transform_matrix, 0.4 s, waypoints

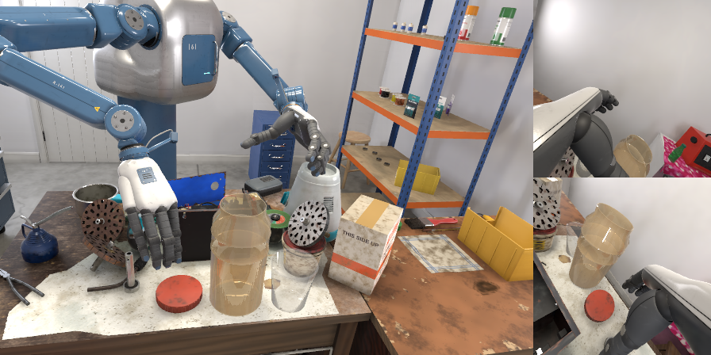R 605 -599 911, -1 1 -100, 94 -34 -1, 136, tips 21 -16 175, 30 149 177, 6 149 178, -18 150 173, -40 147 146. L 772 -383 1121, -6 -90 -42, -99 12 -12, 136, tips 21 33 165, 30 -165 166, 6 -166 167, -18 -167 162, -40 -164 134. Camera 1169 -1088 1436, -46 78 -43, 83 54 10
right matrix: 0.345 0.939 -0.007 0.605 0.939 -0.345 0.006 -0.599 0.003 -0.009 -1.000 0.911; gripper: 0.136; thumb: 0.021 -0.016 0.175; index: 0.030 0.149 0.177; middle: 0.006 0.149 0.178; ring: -0.018 0.150 0.173; little: -0.040 0.147 0.146
left matrix: -0.163 -0.985 -0.057 0.772 -0.409 0.120 -0.905 -0.383 0.898 -0.124 -0.422 1.121; gripper: 0.136; thumb: 0.021 0.033 0.165; index: 0.030 -0.165 0.166; middle: 0.006 -0.166 0.167; ring: -0.018 -0.167 0.162; little: -0.040 -0.164 0.134

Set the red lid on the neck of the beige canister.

right matrix: 0.377 0.926 0.001 0.670 0.926 -0.377 -0.003 -0.598 -0.002 0.002 -1.000 0.844; thumb: 0.021 -0.015 0.175; index: 0.030 0.148 0.177
left matrix: -0.159 -0.986 -0.044 0.789 -0.337 0.096 -0.937 -0.466 0.928 -0.135 -0.347 1.066; thumb: 0.021 0.032 0.165
